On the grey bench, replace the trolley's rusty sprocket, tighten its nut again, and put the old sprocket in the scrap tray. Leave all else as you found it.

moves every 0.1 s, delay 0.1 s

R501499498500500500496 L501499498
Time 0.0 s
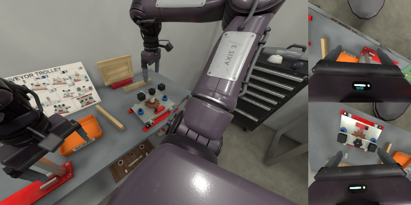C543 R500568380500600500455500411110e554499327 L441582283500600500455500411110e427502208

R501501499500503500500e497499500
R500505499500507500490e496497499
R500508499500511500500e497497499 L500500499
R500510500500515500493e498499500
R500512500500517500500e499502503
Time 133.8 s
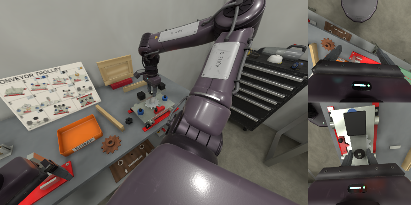C543 R499600382501600500436501577042e556508336 L442582257500600500455500411110e425498183

R501499498
hold
R500500498
R500500498
R500500499
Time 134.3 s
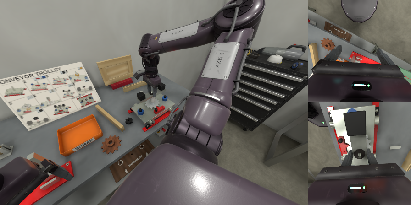C543 R499601382500600500436501577042e556509337 L442582257500600500455500411110e425498183

R501501499
R501501499
R500501499
hold
R500502499
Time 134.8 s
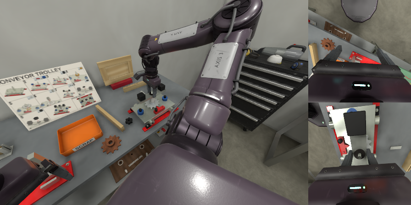C543 R499602382501600500436501577042e555509337 L442582257500600500455500411110e425498183

hold
hold
hold
R500500499
R500500499500500500516
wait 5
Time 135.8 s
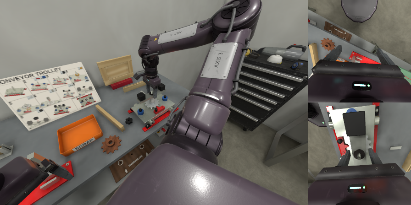C543 R499602382501600499436501577058e555509337 L442582257500600500455500411110e425498183

hold
hold
hold
hold
R501495498
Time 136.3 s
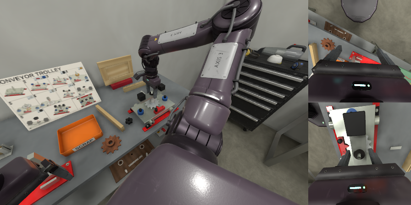C543 R499602382501600500436501577058e555509337 L442582257500600500455500411110e425498183

R501490498
R500484498
R499477498
R499470499
R497468497
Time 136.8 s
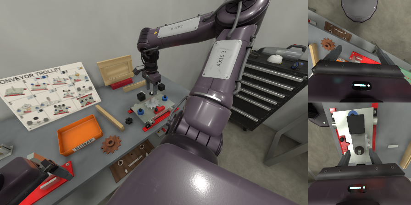C543 R498594382501600500436501577058e555506335 L442582257500600500455500411110e425498183

R485474488
R473482478
R467490471500501500500
R466496469
R466498469
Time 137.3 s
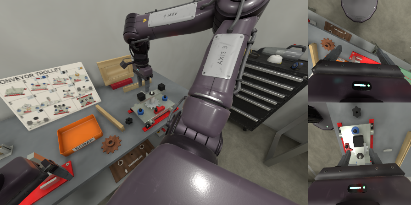C543 R486584372501600500437501578058e550501332 L442582257500600500455500411110e425498183

R466499470
R465500469
R466503470500501501500
R473515475e480506512
R481529482e484516521
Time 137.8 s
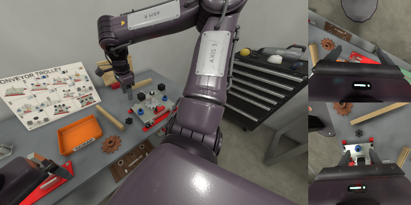C543 R467585356501600500438500578058e540500334 L442582257500600500455500411110e426498183

R491539491e488521522
R498544498e490519519
R501546499e489517516
R502546498e488517515
R501545497
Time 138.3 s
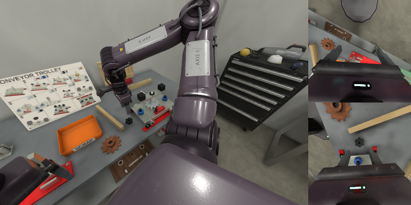C543 R464609353501600500438501578058e534509344 L442582257500600500455500411110e425498183

R500542497
R501536498
R501529499
R501522499
R501515499
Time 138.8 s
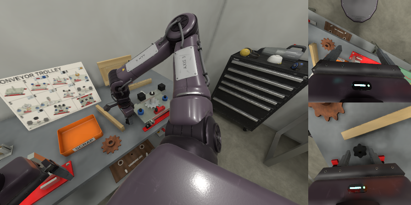C543 R464630352501600500438501578058e527517350 L442582257500600500455500411110e426498183

R501509499
R501504499
hold
R500499499
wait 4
R501499500500500500460
R500499500500500500460
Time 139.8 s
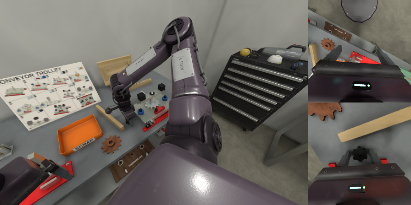C543 R464634353500600500438500578058e524519351 L442582257500600500455500411110e426498183

R500499499500500500460
hold
hold
R501499499500500500460
R501499499500500500490
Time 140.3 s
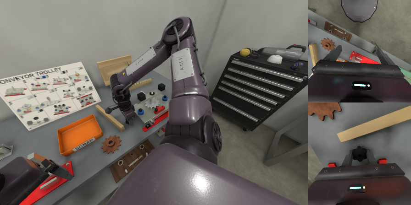C543 R464634353500600500438500578040e524519351 L442582257500600500455500411110e426498183

R501499499500500500490
R500499499500500500490
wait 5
R501496498
R502491498
R502485499
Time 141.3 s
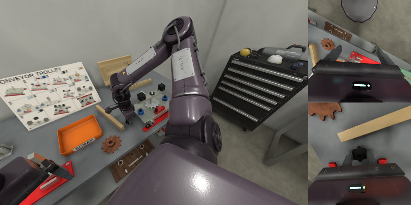C543 R464633353500600499438501578039e525519351 L442582257500600500455500411110e426498183

R501480499
R500474499
R501468499
R501462500
R500458500
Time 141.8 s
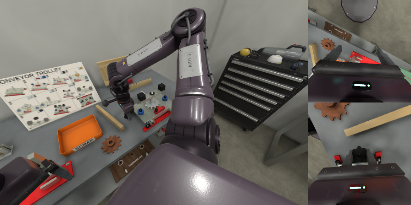C543 R464619353500600500438500578039e530514348 L442582257500600500455500411110e426498183

R499457499
R500456498e507487488
R501455498e506487488
R502455499e505486486
R508460504
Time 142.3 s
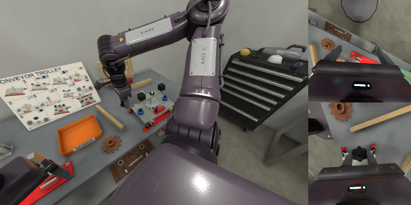C543 R464595353500600500438500578039e537506342 L442582257500600500455500411110e426498183

R516468510
R524481519
R531493526
R536498528e516496490
R537499527e514494488
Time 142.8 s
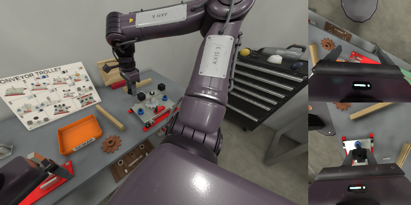C543 R474583362500600499438501578039e545503336 L442582257500600500455500411110e426498184

R536499526
R534501525
R532501524
R529503521
R521509514
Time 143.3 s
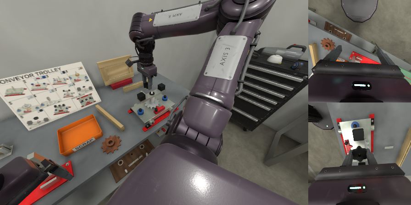C543 R495584378500600499438501578039e553502332 L442582257500600500455500411110e425498183

R512515507
R505516502
R501513500
R500508499
R500503499
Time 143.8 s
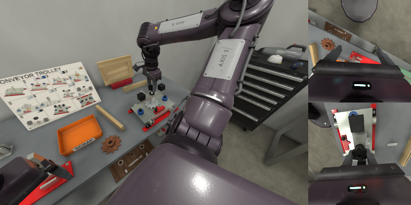C543 R499592382501600499438501578039e555505334 L442582257500600500455500411110e425498183

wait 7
R501499498
R501500498
R501501499
R501502499
hold
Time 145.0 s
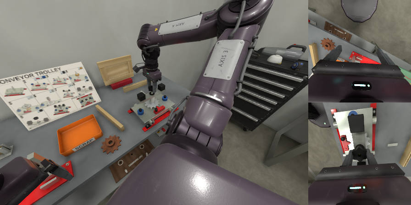C543 R499593382500600500438501578039e556506334 L442582257500600500455500411110e425498183

R500501498
R500502498
R501502498
R501502499
R501502499
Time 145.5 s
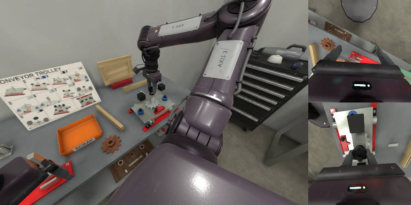C543 R499594382500600499438501578039e556507335 L442582257500600500455500411110e425498183

R501502498
R501501498
R501501498
hold
hold
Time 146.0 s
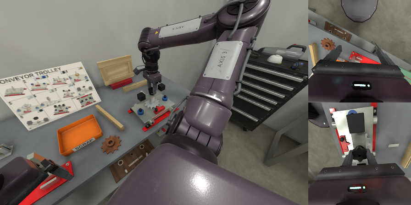C543 R499596382500600500438500578040e556507335 L442582257500600500455500411110e425498183

hold
hold
R501500498500506500500
R501500498500513500500
R501500498500520500500
R501500498500527500500e497499500
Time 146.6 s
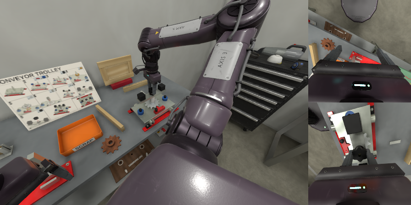C543 R499596382500600500449500586039e557508335 L442582257500600500455500411110e425498183

R501500498500537500500
R501500498500544500500e497500502
R501500498500546500500e497499502
R501500498500547500500e499502503
R501500498500548500500e498501502
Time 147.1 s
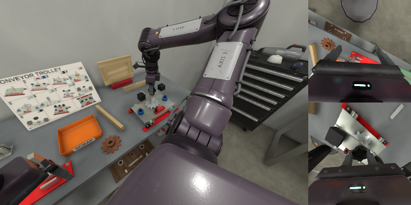C543 R499596382500600500523500597039e557508335 L442582257500600500455500411110e425498183

R501500498500547500500
R501500498500547500500e497500502
R501500497500547500500
R501500497500547500500e496498500
R501500497500547500500
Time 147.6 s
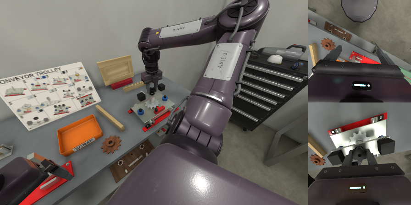C543 R499596383500600500591500541039e557509336 L442582257500600500455500411110e425498183

R500500497500547500500e497501502
R500500497500547500500e496500502
R500500498500547500500e498502503
R500500498500547500500e497500502
R500500498500547500500
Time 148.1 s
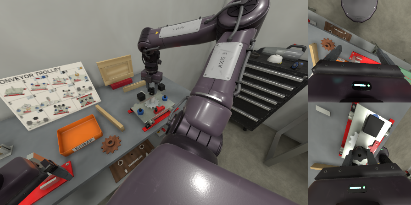C543 R499596383500600500589500454039e557508336 L442582257500600500455500411110e425498183

R500500498500547500500e498500502
R500500498500547500500e498499501
R500500498500547500500e497498500
R500500498500547500500
R500500498500546500500e499501502
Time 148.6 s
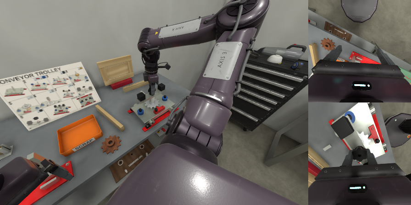C543 R499596383500600501518501402039e556508336 L442582257500600500455500411110e425498183

R500500498500547500500e498499500
R500500498500547500500e499502502
R500500498500547500500e499501501
R500500498500547500500
R500500498500547500500e499500501
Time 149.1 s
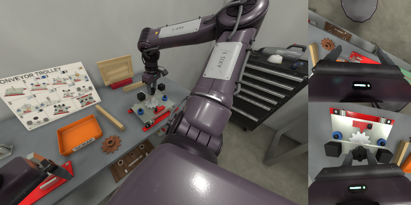C543 R500596382500600500433501425039e556508336 L442582257500600500455500411110e425498183

R500500498500545500500e498499501
R500500498500537500500
R500500498500526500500
R500500498500514500500
hold
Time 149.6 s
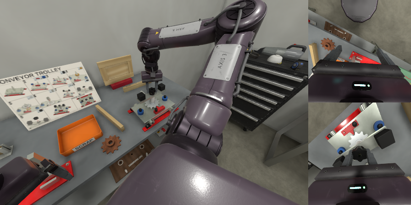C543 R499596382501600500401501483039e557510337 L442582257500600500455500411110e425498183

hold
R500500498500500500518
hold
hold
hold
hold
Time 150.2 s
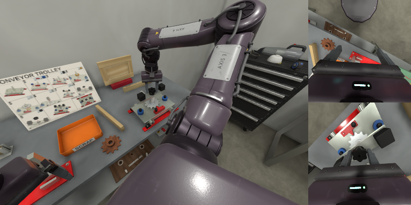C543 R499596382501600500401501486054e557511337 L442582257500600500455500411110e425498183

R501498499
R501498499501497500500
R501498499501485500500
R500499499500470500500e494491496
R500499499500459500500
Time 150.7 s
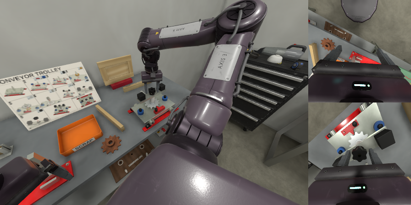C543 R499596382501600501403501475057e557510337 L442582257500600500455500411110e425498183

R501499499500453500500
R501499498500451500500
R500499498500450500500e495495498
R501499499500449500500
R501500499500449500500e498500501
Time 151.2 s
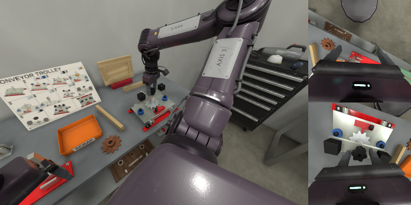C543 R499596382500600500458501409057e554505334 L442582257500600500455500411110e425498183

R501499498500450500500e500502502
R500498498500450500500e500503503
R501498499500450500500
R500499499500450500500e499500501
R500499498500450500500e499501502
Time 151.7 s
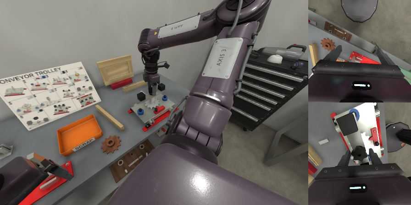C543 R499596383500600500552500415057e554504333 L442582257500600500455500411110e425498183

R500499499500449500500e500501501
R501499499500449500500e498499500
R501498499500450501500e499500501
R501498498500450500500e499499501
R500499498500449500500e499501502
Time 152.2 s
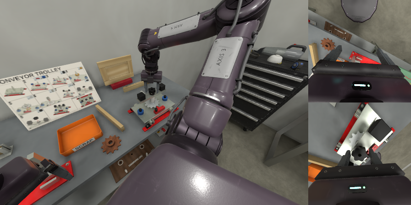C543 R499596383500600499600500495057e554504333 L442582257500600500455500411110e425498183

R500499498500449500500e500503503
R500499499500450500500e499501501
R501499499500450500500e499500501
R501499498500450500500e499500500
R501499499500450501500e499500501
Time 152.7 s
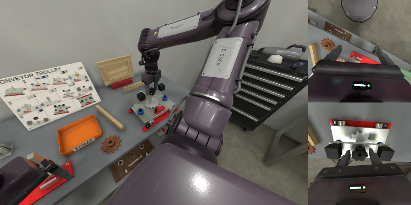C543 R499596382501600499560500580057e554505334 L442582257500600500455500411110e425498183

R501499499500450500500e498499501
R501499499500449500500e499500501
R501499498500450500500e498500501
R500499498500456500500
R500499498500465500500e499502502
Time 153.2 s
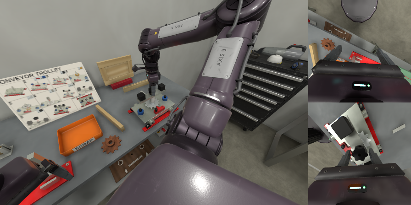C543 R499596382501600500467501595057e554504333 L442582257500600500455500411110e425498183

R501499498500480500500
hold
R501499499500499500500
R500499499500500500460
R500498499500500500460
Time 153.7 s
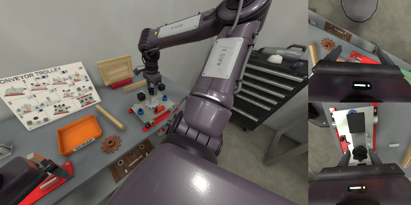C543 R499596382501600500438501578057e554504333 L442582257500600500455500411110e425498183

R501499498500500500460
R501499498
hold
R500499499501500500460
R501499498500501500490
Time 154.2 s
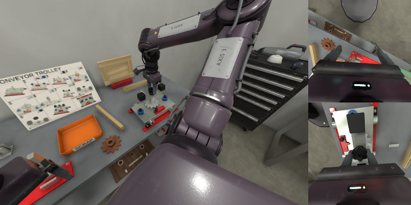C543 R499596382501600500437501578040e554504333 L442582257500600500455500411110e425498183

R501499498500501500490
R501499498501500500490
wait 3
R501499498500500500500
hold
hold
R501499498500511500500
R501499498500524500500
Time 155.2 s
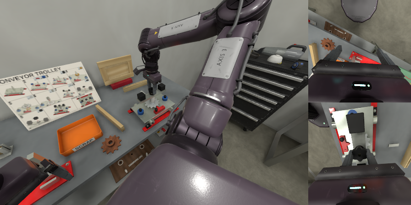C543 R499596382501600500438501578039e554504333 L442582257500600500455500411110e425498183

R501499498500537500500
R501499498500547500500
R501499498500552500500e501506505
R501499498500552500500e499502503
R501499498500552500500e497499501
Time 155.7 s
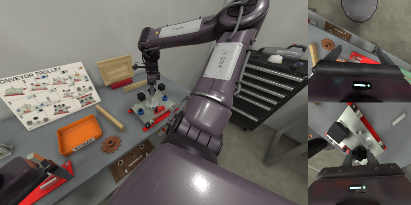C543 R499596382500600499507501600039e557508335 L442582257500600500455500411110e425498183

R501499498500552500500e498500502
R501500498500552500500e497500502
R501499498500552500500e498501502
R501499498500552500500e497500501
R500499498500552500500e497501502
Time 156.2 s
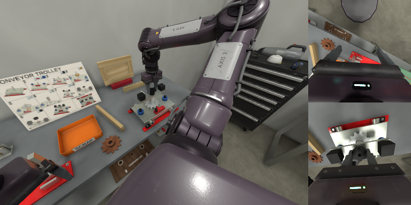C543 R499596383500600500588501548039e557509336 L442582257500600500455500411110e425498183

R500499498500552500500e497500502
R500500498500552500500e498501502
R500500498500552500500e497499501
R500499498500553500500e498501502
R500499498500553500500e497500502
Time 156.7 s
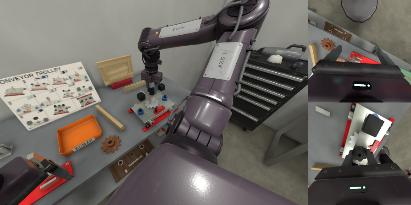C543 R499596383499600500587501451039e556508335 L442582257500600500455500411110e425498183

R500499498500552500500e498501502
R500499498500551500500e497500502
R500499498500552500500e498501502
R500499498500552500500e497499501
R500499498500552500500e498501502
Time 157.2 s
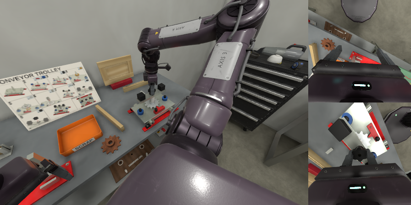C543 R499596383500600501505501400039e556508336 L442582257500600500455500411110e425498183

R500499498500552500500e498500501
R500499498500552500500e498501502
R500499498500552500500e498500501
R500499498500551500500
R500500498500541500500e502506505
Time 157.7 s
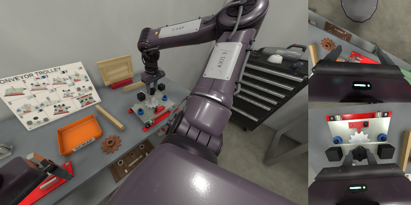C543 R499596382500600501418501442039e556508336 L442582257500600500455500411110e425498183

R500500498500529501500
R500500498500515500500
R500500498500505500500
hold
hold
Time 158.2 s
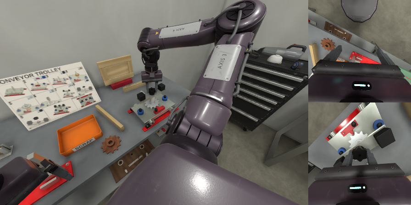C543 R499596382501600500401501486039e557510337 L442582257500600500455500411110e425498183

R500500498500499500518
hold
hold
hold
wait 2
R501498499500498501500
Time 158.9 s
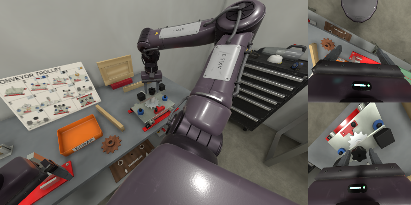C543 R499596382501600500401501485057e557511337 L442582257500600500455500411110e425498183

R501498499500485501500
R501499499500470500500
R501499498500459500500
R500499498501453500500e491487493
R500499498501450500500
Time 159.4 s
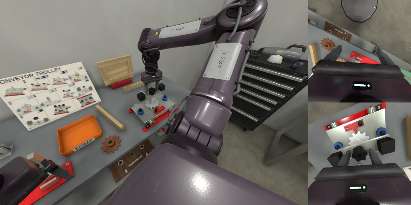C543 R499596382500600500415500447057e556508336 L442582257500600500455500411110e425498183

R501498498500450500500e494493497
R501499499500450500500e497498500
R501500500500449500500e498501502
R501499499500449500500
R500498498500450500500e499500501
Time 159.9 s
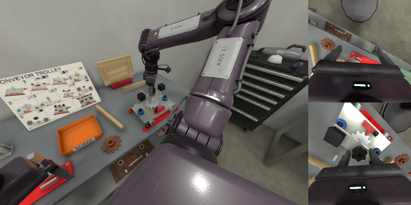C543 R500596383500600500496500400057e554505334 L442582257500600500455500411110e425498183

R500499498501450500500e500502502
R501499499500450500500e501503503
R501499499500450500500
R500499499500450500500e499501502
R501499498500449500500
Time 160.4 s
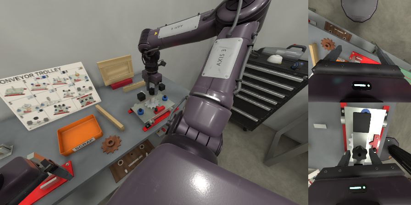C543 R499596383499600500581500441057e554504333 L442582257500600500455500411110e425498183

R500499499500449500500e499501502
R501499498500450500500
R500499498500450501500e500501501
R501499498500449500500e499501501
R501499499501450500500e499502502
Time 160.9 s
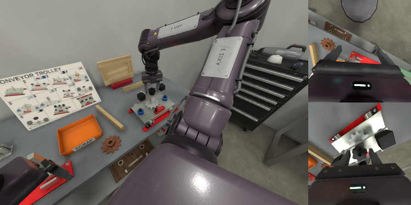C543 R499596383500600499597500524057e554504333 L442582257500600500455500411110e425498183

R500499499500450500500
R500499499500450500500e498501502
R501498499500450500500e501503503
R501498499500449501500e501502502
R501499499500449500500e498499501
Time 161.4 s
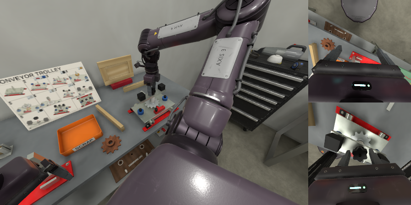C543 R499596382501600500525500597057e554504334 L442582257500600500455500411110e425498183

R501499498500451500500e498501502
R500499498500456500500
R500499499500464500500
R501499498500480500500
R501499498500494500500
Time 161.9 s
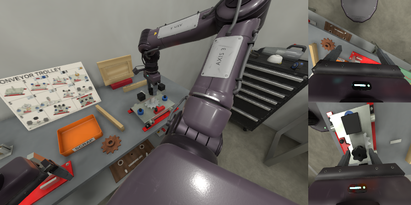C543 R499596382501600500442501582057e553503332 L442582257500600500455500411110e425498183

hold
R500499499500500500460
R500499499500500500460
R500499499500500500460
R501499498501500500460
